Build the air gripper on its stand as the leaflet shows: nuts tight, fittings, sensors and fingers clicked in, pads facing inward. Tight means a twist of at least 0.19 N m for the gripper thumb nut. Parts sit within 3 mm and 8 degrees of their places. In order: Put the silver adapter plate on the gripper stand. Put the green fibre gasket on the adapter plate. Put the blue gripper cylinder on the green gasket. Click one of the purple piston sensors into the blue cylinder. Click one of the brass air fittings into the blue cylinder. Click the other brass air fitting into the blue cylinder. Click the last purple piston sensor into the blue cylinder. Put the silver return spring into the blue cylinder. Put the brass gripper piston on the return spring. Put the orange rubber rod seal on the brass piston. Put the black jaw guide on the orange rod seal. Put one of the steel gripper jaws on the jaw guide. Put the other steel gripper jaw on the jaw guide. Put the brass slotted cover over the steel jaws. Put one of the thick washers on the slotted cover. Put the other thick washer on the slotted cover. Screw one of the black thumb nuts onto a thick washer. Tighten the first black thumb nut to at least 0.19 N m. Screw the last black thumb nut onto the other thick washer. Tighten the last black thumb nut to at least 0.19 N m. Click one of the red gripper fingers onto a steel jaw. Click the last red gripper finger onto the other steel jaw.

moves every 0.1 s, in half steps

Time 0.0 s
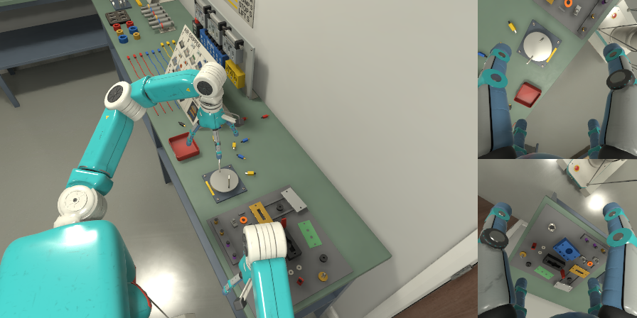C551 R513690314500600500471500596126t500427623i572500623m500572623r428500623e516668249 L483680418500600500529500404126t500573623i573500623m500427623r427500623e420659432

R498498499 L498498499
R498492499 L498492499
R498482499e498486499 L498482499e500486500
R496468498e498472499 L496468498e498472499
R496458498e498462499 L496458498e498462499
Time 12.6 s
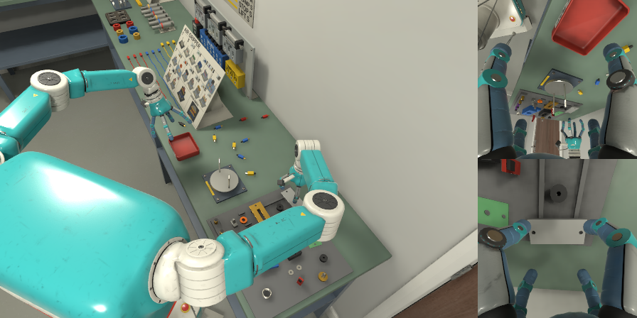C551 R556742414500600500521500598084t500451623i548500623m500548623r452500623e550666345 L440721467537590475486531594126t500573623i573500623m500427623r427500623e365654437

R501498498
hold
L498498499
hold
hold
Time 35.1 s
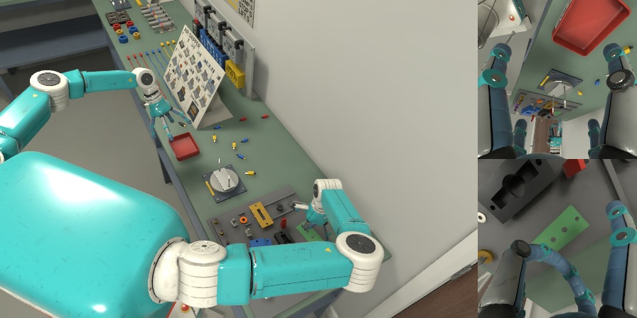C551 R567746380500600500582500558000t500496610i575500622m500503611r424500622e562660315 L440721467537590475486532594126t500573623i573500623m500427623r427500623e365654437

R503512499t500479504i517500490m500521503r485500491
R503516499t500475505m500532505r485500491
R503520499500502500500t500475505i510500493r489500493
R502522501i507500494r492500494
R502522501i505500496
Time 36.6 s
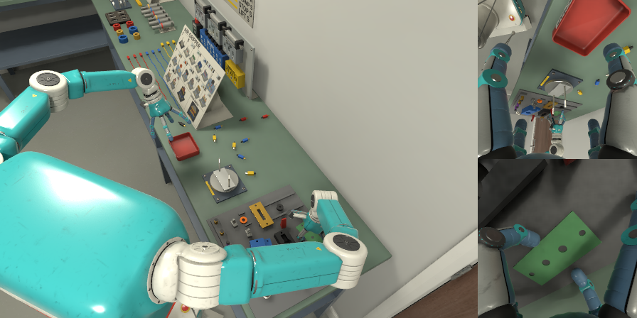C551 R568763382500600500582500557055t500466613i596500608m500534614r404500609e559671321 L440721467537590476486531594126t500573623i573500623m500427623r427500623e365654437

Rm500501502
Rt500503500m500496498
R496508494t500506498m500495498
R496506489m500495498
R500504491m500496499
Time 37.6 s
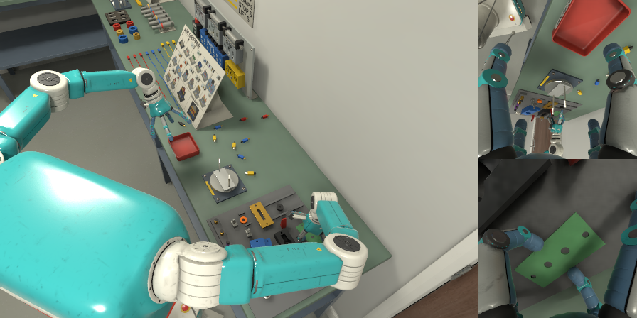C551 R568763381500600500582500557043t500471611i596500609m500527610r404500609e559671320 L440721467537590475486532594126t500573623i573500623m500427623r427500623e365654437

Rt500503499i495500504r507500505
R497496497i495500504r505500504
R497492497i495500504r505500504
R499486497i495500504r505500504
R501482498i495500504r505500504
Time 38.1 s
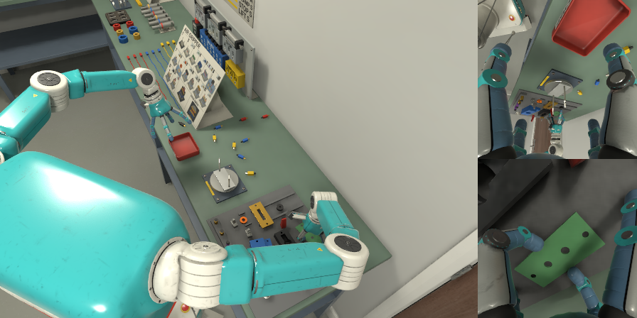C551 R568762381500600500582500557043t500471611i589500614m500527611r411500614e559670320 L440721467537590475486532594126t500573623i573500623m500427623r427500623e365654437

R501480498i496500503r505500503
R498480499
R498486499i499500500r501500501
Ri501500499r503500502
hold
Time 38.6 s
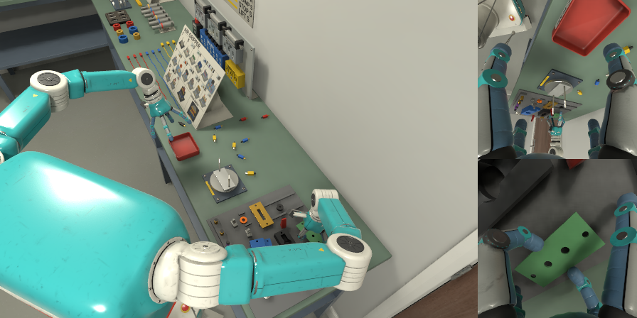C551 R568759381500600500582500557043t500471611i585500617m500527611r415500617e560669319 L440721467537590475486532594126t500573623i573500623m500427623r427500623e365654437

Ri497500501r501500500
R500494500
R500488500i496500502r501500500
R498478499i496500502r503500502
R493462501
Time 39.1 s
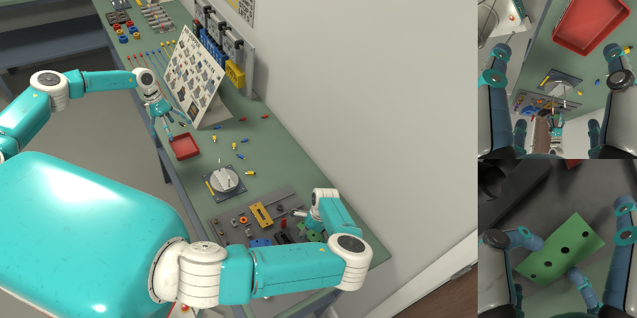C551 R568758381500600500582500557043t500471611i581500619m500527611r418500619e560668318 L440721467537590475486532594126t500573623i573500623m500427623r427500623e365654437

R485446509e507468499
R467442525500502500500e503472512
R444446543500504500500e498480530
R419454558500504500500r499500499
R401464565500504500500
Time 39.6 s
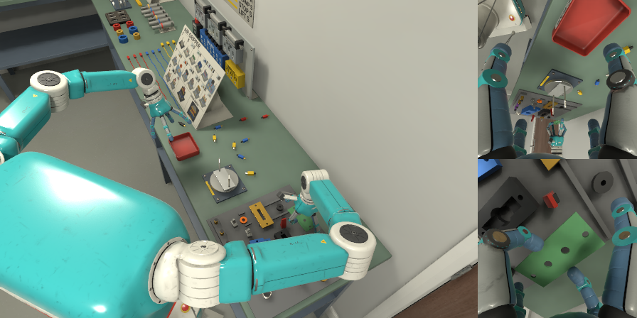C551 R556744390500600500583500555043t500471611i579500620m500527611r420500620e560662323 L440721467537590475486532594126t500573623i573500623m500427623r427500623e365654437

R394468566500504500500
R394470566500506500500r501500500
R399470569500506500500
R402472572500506500500e456504583
R400476572e449502585
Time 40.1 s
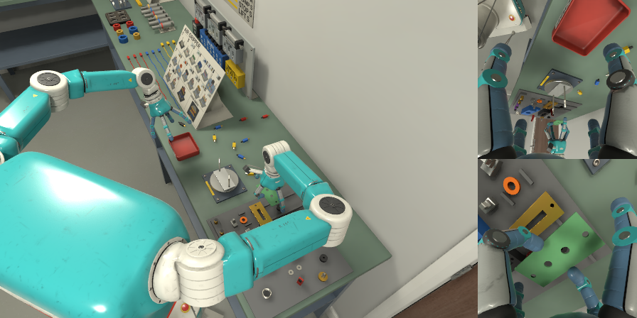C551 R528737410500600500586500551043t500471611i579500620m500527611r421500620e552664344 L440721467537590475486531594126t500573623i573500623m500427623r427500623e365654437

R396478567500504500500e442504581
R394478566500506500500e435504578
R395478569502506501500e425500580
R401482565500504500500e420502572
R413484558500504500500
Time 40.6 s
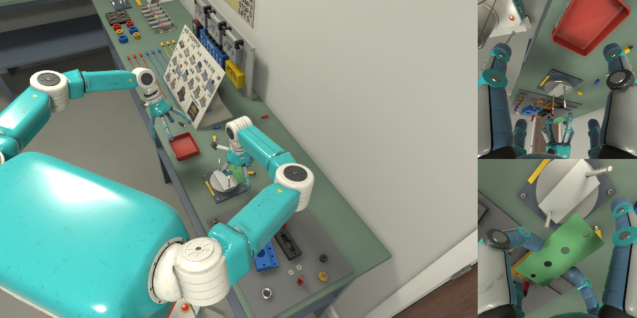C551 R501732429500600499588500547043t500471611i579500620m500527611r421500620e533664366 L440721467537590475486531594126t500573623i573500623m500427623r427500623e365654437

R436494541
R460502526
R481506513
R494506504
R498504499
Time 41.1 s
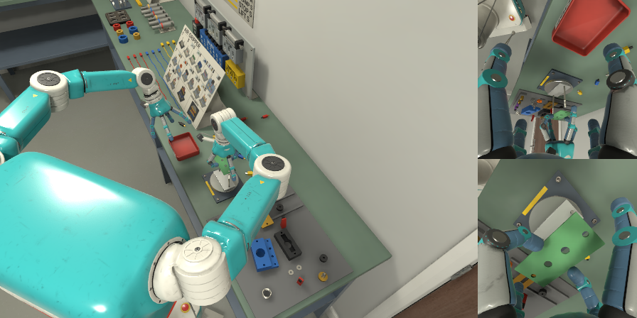C551 R491733436500600499589500546043t500471611i579500620m500527611r421500620e522666372 L440721467537590475486532594126t500573623i573500623m500427623r427500623e365654437

hold
hold
R500504496502502501500
R499510493503502499500
R500512496
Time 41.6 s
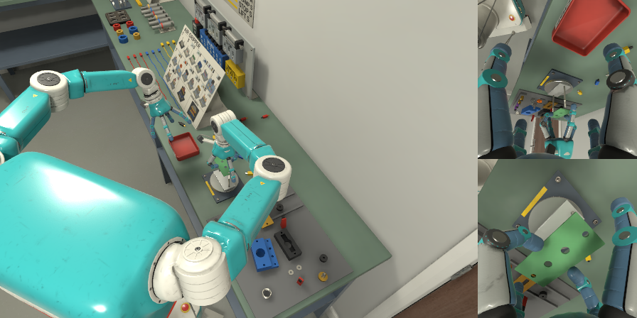C551 R490735436500600500589500545043t500471611i579500620m500527611r421500620e523667372 L440721467537590475486532594126t500573623i573500623m500427623r427500623e365654437

R501512498
R501512498
R501512498
R499508497
R499500497
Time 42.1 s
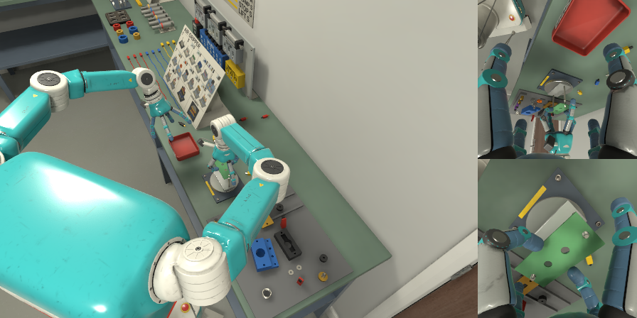C551 R491739436500600501589500545043t500471611i579500620m500527611r421500620e522669372 L440721467537590475486532594126t500573623i573500623m500427623r427500623e365654437

R499496497
hold
R499498497
R498508499
R498518499
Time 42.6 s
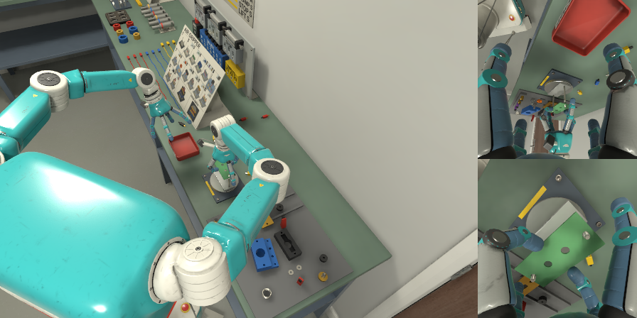C551 R491739435500600501589500545043t500471611i579500620m500527611r421500620e522670372 L440721467537590475486532594126t500573623i573500623m500427623r427500623e365654437

R500520500
R503518499
R501510498
hold
hold
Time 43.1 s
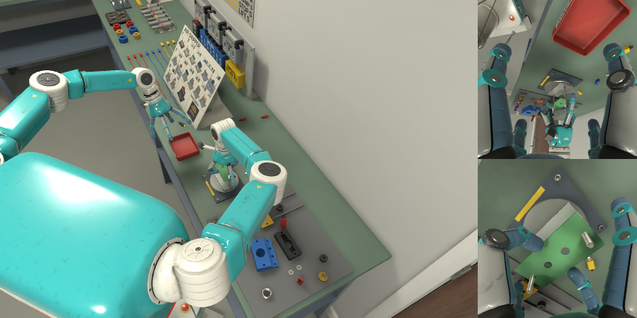C551 R491743436500600501589500545043t500471610i579500620m500527610r421500620e521671372 L440721467537590476486531594126t500573623i573500623m500427623r427500623e365654437

R501498498
R500494500
R502494501
R504496502
R499498497
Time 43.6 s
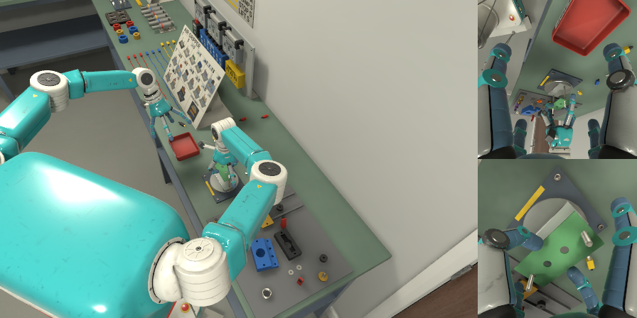C551 R491742436500600500589500545043t500470611i579500620m500526610r421500620e521671372 L440721467537590475486532594126t500573623i573500623m500427623r427500623e365654437

R495498496t500504498m500498500
R501500498m500497500
R506500501
R502500501
R497502501
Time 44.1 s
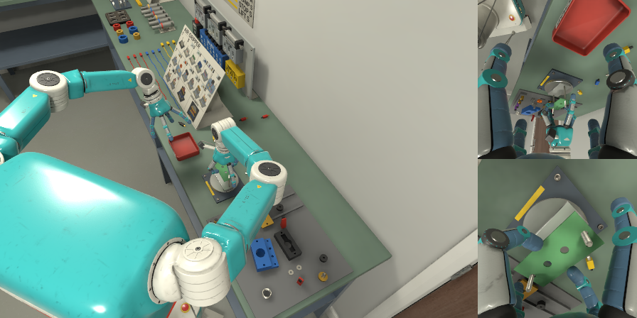C551 R491742436500600501589500545043t500470611i579500620m500526611r421500620e521671372 L440721467537590476486531594126t500573623i573500623m500427623r427500623e365654437

R501502498
R502502495
R499502497
R496502500
R500504500 L501496498
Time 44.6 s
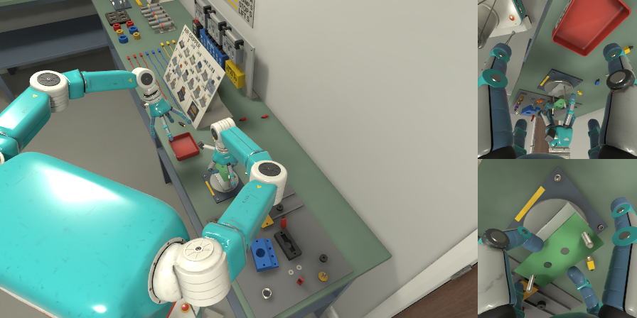C551 R491742436500600501589500545043t500471610i579500620m500527611r421500620e520672372 L440721467537590475486531594126t500573623i573500623m500427623r427500623e365654437

R505504498
R503506499
R500508500
hold
hold
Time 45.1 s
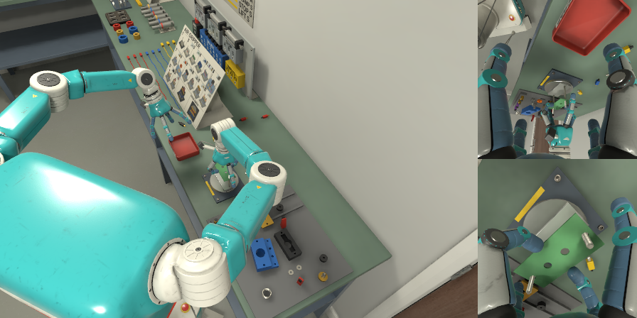C551 R491743436500600501589500545043t500471609i579500620m500527611r421500620e520672372 L440721467537590476486531594126t500573623i573500623m500427623r427500623e365655437

hold
R501500498t500502500m500495498
R501494498
R502496501
R502498501
R500500496e502492501
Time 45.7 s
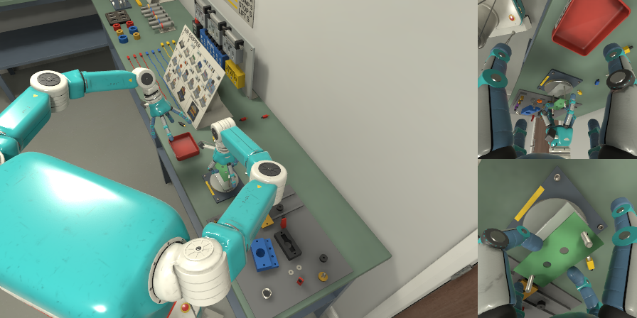C551 R491742436500600500589500545043t500470610i579500620m500526610r421500620e520672372 L440721467537590475486532594126t500573623i573500623m500427623r427500623e365654437

R497500492e504494500
R497500497
R499500502
R497498503
R494496499
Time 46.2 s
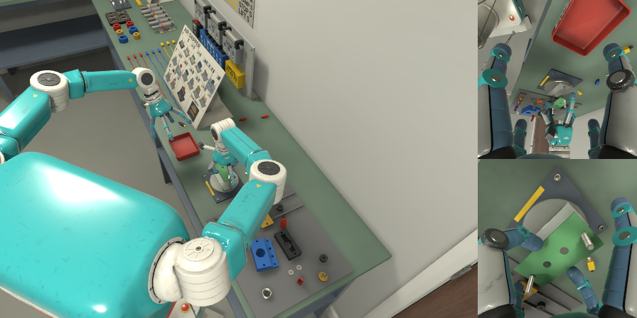C551 R491743436500600500589500545043t500470610i579500620m500526611r421500620e520671372 L440721467537590475486532594126t500573623i573500623m500427623r427500623e365654437

R498496495
R503498493t500503499
R501498494
R495498498
R497500501
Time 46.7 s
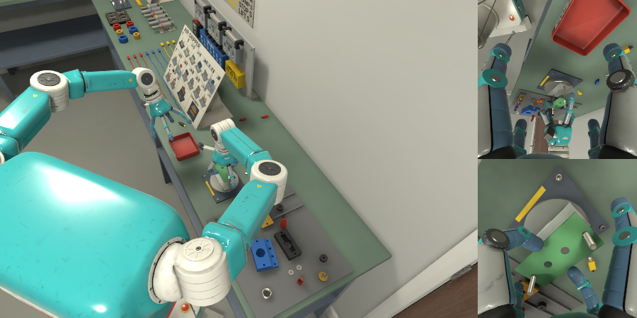C551 R490743435500600501589500545043t500471610i579500620m500527611r421500620e521671372 L440721467537590475486532594126t500573623i573500623m500427623r427500623e365654437

R504500502
R504500500
R500500500m500495498
R498500499
hold
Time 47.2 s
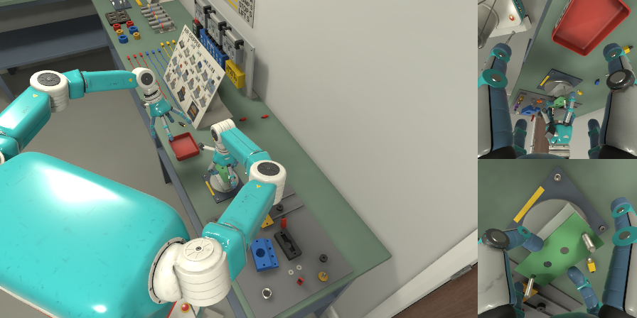C551 R491744436500600501589500545043t500471611i579500620m500526611r421500620e520672372 L440721467537590475486531594126t500573623i573500623m500427623r427500623e365654437

hold
hold
R499500497500492500500
R499504497500484500500
R501508498500474500500
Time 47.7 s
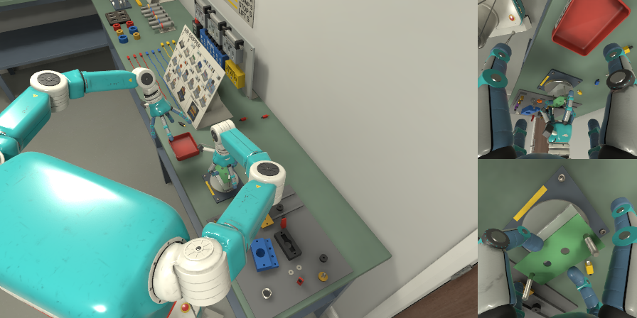C551 R491745436500600500585500552043t500470611i579500620m500527611r421500620e520672372 L440721467537590475486532594126t500573623i573500623m500427623r427500623e365654437

R498512499500466500500
R498518499500464500500
R499522497500464500500
R499528497500474500500
R499532497500484500500
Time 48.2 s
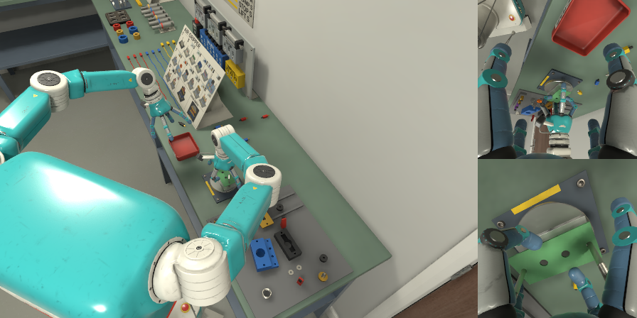C551 R490751436500600500567500574047t500469611i579500620m500529611r421500620e518675372 L440721467537590475486532594126t500573623i573500623m500427623r427500623e365654437

R502528496
R502518496
R502506496
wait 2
Rt500502500m500496499
Rt500500501m500499500
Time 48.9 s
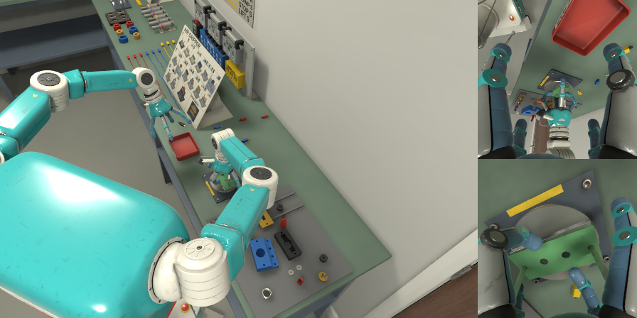C551 R490755436500600500566500575047t500469611i579500620m500529612r421500620e516677372 L440721467537590475486532594126t500573623i573500623m500427623r427500623e365654437

Rt500498502m500502500
Rt500497503m500503501
Rt500496504m500505502
Rt500495505i506500497m500508506r494500497
Ri511500493r490500494
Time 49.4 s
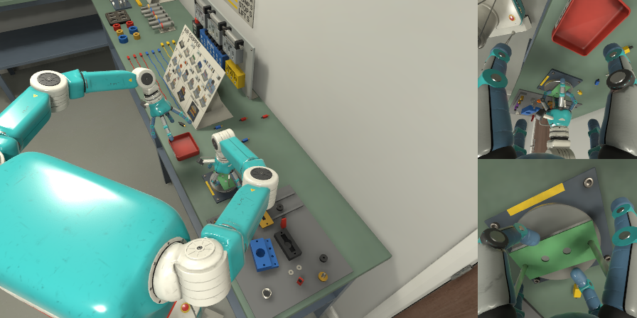C551 R491755436500600500566500575057t500464616i580500619m500534615r419500619e516677372 L440721467537590475486532594126t500573623i573500623m500427623r427500623e365654437

Ri513500492m500504504r489500493
Ri510500493r490500493
Ri507500495r492500494
Ri503500497
hold
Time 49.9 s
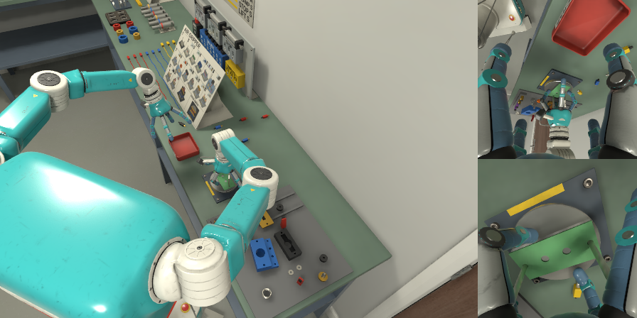C551 R491755436500600500566500575063t500463618i594500610m500538618r405500610e516677372 L440721467537590475486532594126t500573623i573500623m500427623r427500623e365654437

hold
R500494500r499500499
R500478500i501500499
R497452501
R497428501e522458505
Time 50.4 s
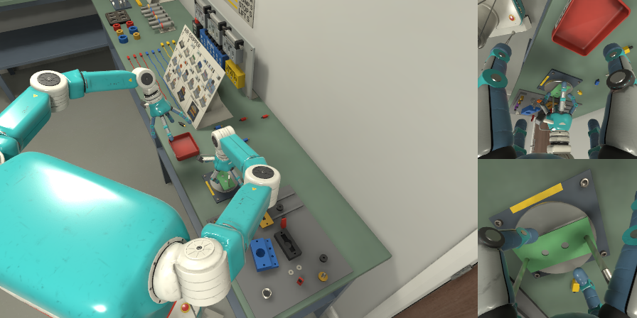C551 R491750436500600500566500575063t500462618i596500608m500538618r404500609e518675372 L440721467537590475486532594126t500573623i573500623m500427623r427500623e365654437

R496408500e524448506
R496408498e523450503
R497424497
R498450495
R499476497
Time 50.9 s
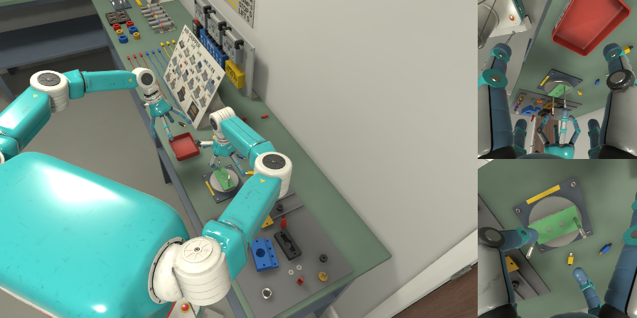C551 R490730436500600501566500575063t500462618i596500608m500538618r404500609e523664372 L440721467537590475486532594126t500573623i573500623m500427623r427500623e365654437

hold
hold
hold
Rt500498501i499500501m500501501r501500501
Rt500490505i494500505m500509504r506500505
Rt500477506i485500510m500522506r515500510
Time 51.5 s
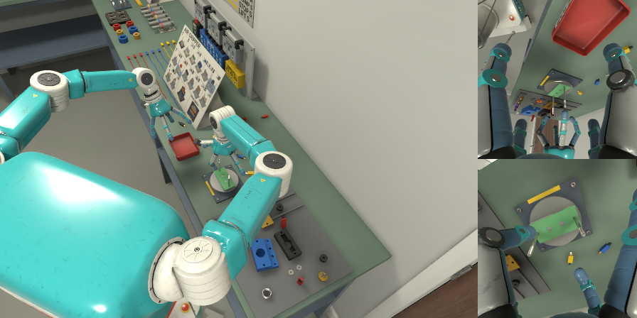C551 R490730436500600500566500575075t500456622i593500611m500544621r407500611e523663372 L440721467537590475486532594126t500573623i573500623m500427623r427500623e365654437

Rt500472504i480500513m500529504r520500512
Rt500477500i482500510m500525500r517500509
Ri489500506r510500506
Rt500495499r505500503
Rt500498500
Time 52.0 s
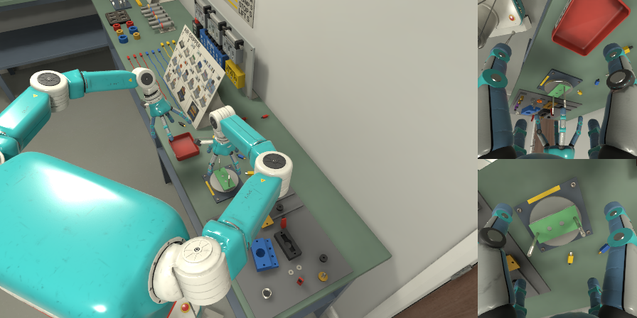C551 R490730436500600500566500575126t500428623i573500623m500572623r426500623e523663372 L440721467537590475486532594126t500573623i573500623m500427623r427500623e365654437

Rt500499500
R502496490t500510500i491500500m500491500r509500500
R508498477t500512500i488500500m500488500r513500500
R519504458500498500500t500511500i489500500m500489500
R529510434500494500500t500507499i490500499m500489499r510500499
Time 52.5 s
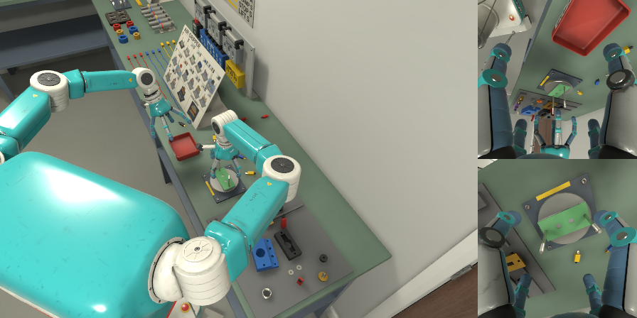C551 R493731430500600500565500576107t500440624i561500624m500560623r440500624e528664369 L440721467537590475486532594126t500573623i573500623m500427623r427500623e365654437

R538512414500494500500t500506500i489500500m500489500r511500500
R542512396500494500500t500505500i491500500m500495500r509500500
R546510387500492500500t500506500i495500500m500495500r505500500
R549510384498492499500t500503500i499500500m500498500r501500500e574486413
R556510385498492499500t500506500i484500499m500482499r516500499
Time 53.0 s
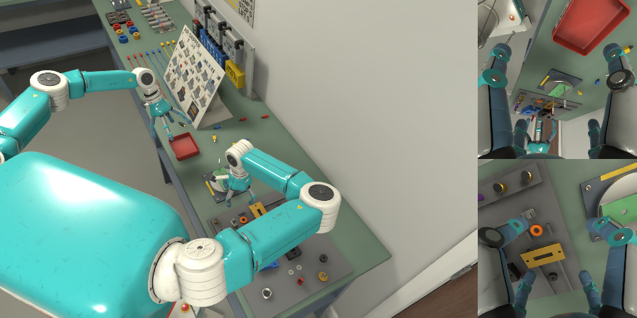C551 R505735401500600501559499580090t500448623i551500623m500551623r449500623e548663349 L440721467537590475486532594126t500573623i573500623m500427623r427500623e365654437

R559512386499492502500t500499500i499500500m500498500r501500500
R558512384499494502500t500506500i491500500m500491500r509500500
R555512382498494499500t500501500i506500500m500507500r494500500
R548510388498492499500
R539508402500492500500
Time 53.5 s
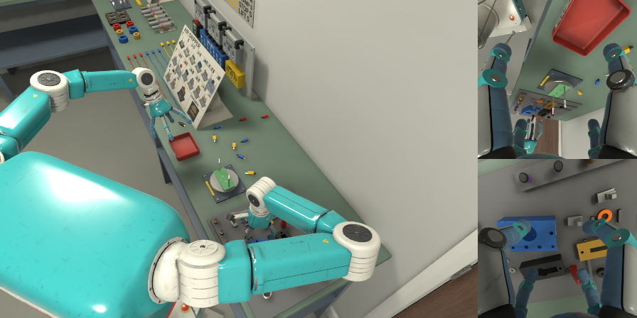C551 R520738370500600500554500584084t500451623i548500623m500548623r452500623e561658320 L440721467537590475486532594126t500573623i573500623m500427623r427500623e365654437

R530506423
R519504447498498499500m500501500
R510502472498498499500
R505498489
hold
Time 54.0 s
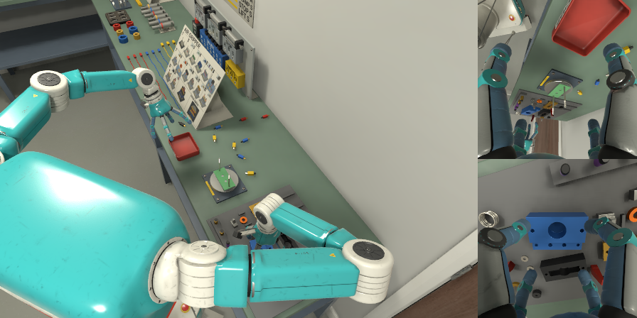C551 R524740360500600500552500585086t500451623i549500623m500550623r451500623e563654308 L440721467537590475486532594126t500573623i573500623m500427623r427500623e365654437

hold
hold
R496510498
R495524496
R496542494
R496554494e497530512
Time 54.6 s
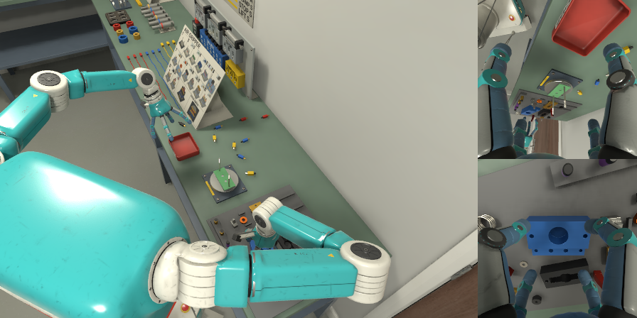C551 R523745360500600500552500585086t500451623i549500623m500550623r451500623e563658309 L440721467537590475486531594126t500573623i573500623m500427623r427500623e365654437

R498556495499500502500
R499546497
R499528497
R498514499
hold
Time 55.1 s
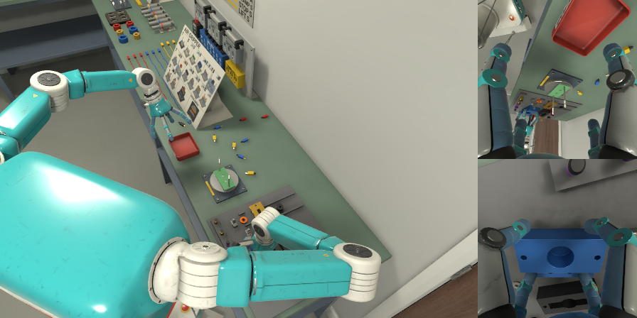C551 R523757359500600499552501585085t500451623i549500623m500549623r451500623e562664312 L440721467537590475486531594126t500573623i573500623m500427623r427500623e365654437

hold
hold
R499498502t500508500i492500500m500491500r508500500
R500498504t500512500i488500500m500488500r512500500
Rt500501500i498500500m500498500r502500500
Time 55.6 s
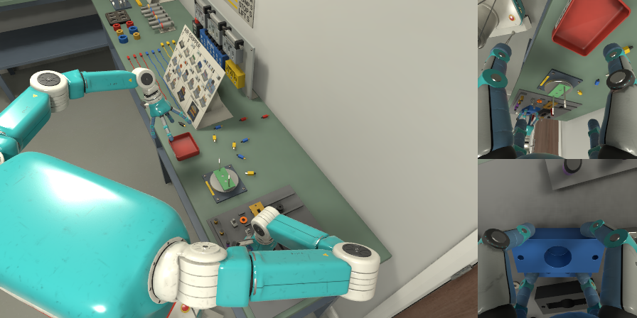C551 R523757360500600500552500585072t500458624i543500623m500543623r457500623e562664312 L440721467537590475486531594126t500573623i573500623m500427623r427500623e365654437

Rt500506499i490500499m500489499r511500499
Rt500515496i477500494m500478495r522500495
Rt500524493i466500488m500467489r533500489
Ri468500489m500471490r529500490
Rr528500491
Rt500520494i469500490m500472491
R501488498
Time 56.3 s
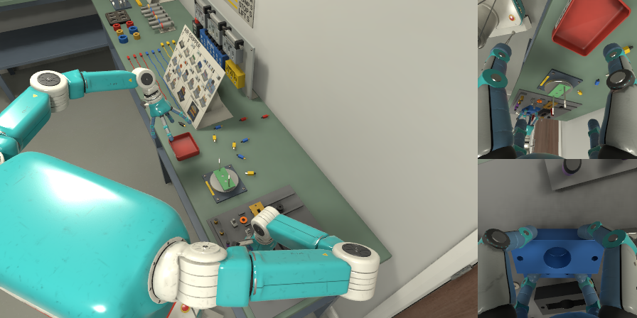C551 R523757360500600499552501585065t500460622i540500622m500538622r462500622e562665312 L440721467537590475486532594126t500573623i573500623m500427623r427500623e365654437

R501478498
R499454502
R497434501
R501416503500496500500
R500412509500490500500
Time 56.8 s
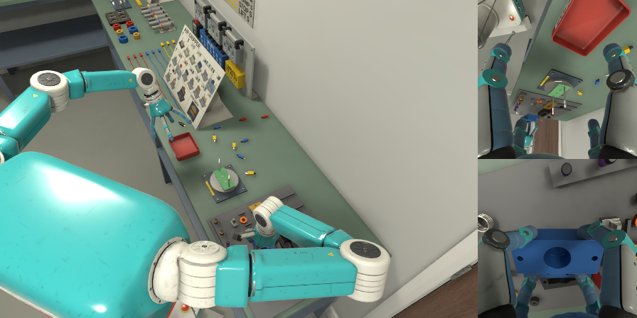C551 R524742361500600499550501586065t500460622i540500622m500538622r462500622e563657310 L440721467537590475486532594126t500573623i573500623m500427623r427500623e365654437

R494422519500474500500
R486438531500456500500
R478458545501436498500e495490546
R472474558503420499500e493496560
R469484565502412501500
